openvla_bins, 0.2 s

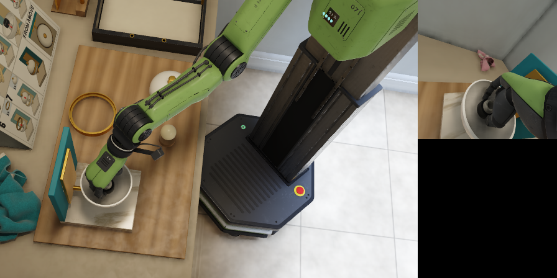R -258 118 1262, -15 40 90, -68 62 -39, 15, tips 0 25 123, 24 67 125, 6 44 73, -10 41 66. Base. Camera 1357, 15 -40 -90

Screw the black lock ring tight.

128 128 128 128 128 128 11 131 128 128 125 128 128 128 128 128 128 128 128 128 128 128
